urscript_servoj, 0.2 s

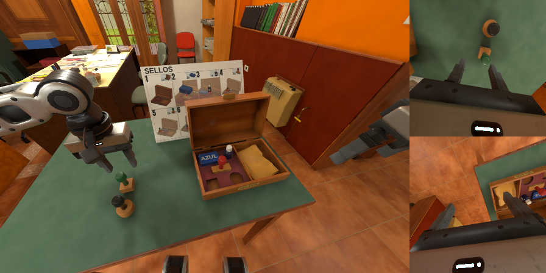R joints 101 90 -76 133 -79 98 -146, 314 -329 202, 20 4 -98, -18 98 1, 110. L joints 81 65 -75 129 91 -97 81, 338 235 114, 0 -1 -100, -30 95 -1, 52. Torso joints 328. Base. Camera 123 2 426, 73 1 -68, 2 -100 0
servoj([1.7679, 1.5687, -1.3291, 2.3169, -1.3793, 1.7121, -2.5509]) # right
rq_move(0) # right
servoj([1.4158, 1.1314, -1.3136, 2.2501, 1.5950, -1.6946, 1.4133]) # left
rq_move(134) # left
set_torso([0.328])
set_base([0.000, 0.000, 0.0000])

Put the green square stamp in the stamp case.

servoj([1.7675, 1.5682, -1.3293, 2.3167, -1.3802, 1.7125, -2.5506]) # right
servoj([1.4038, 1.1789, -1.3124, 2.2564, 1.5861, -1.6901, 1.3788]) # left
set_base([0.000, 0.000, -0.0001])
